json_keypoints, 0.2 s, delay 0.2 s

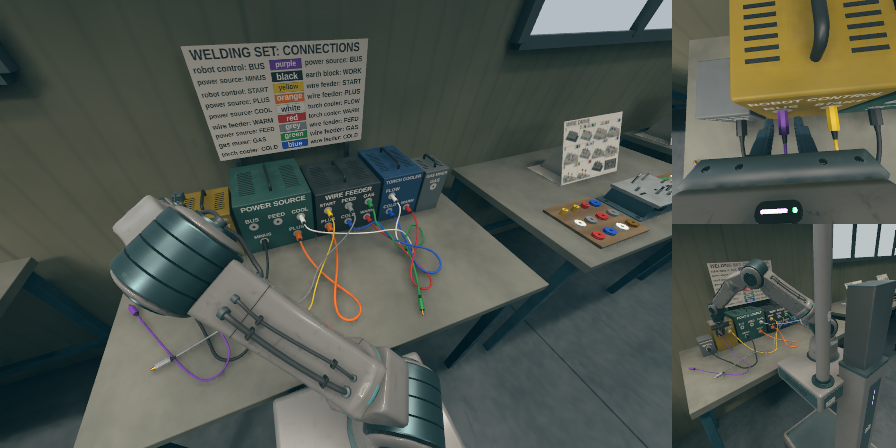R 616 381 135, 50 3 -86, 5 -100 -1, 29. Base. Camera 3 126 681, 71 -21 -67, -29 -96 0
{"arm": {"points": [556.0, 377.3, 238.2, 615.2, 405.3, 134.8, 617.7, 356.8, 134.5]}, "base": [0.0, 0.0, 0.000]}

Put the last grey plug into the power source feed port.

{"arm": {"points": [545.9, 378.5, 254.8, 604.9, 406.9, 151.3, 607.7, 358.4, 151.0]}, "base": [-0.1, 0.0, 0.000]}
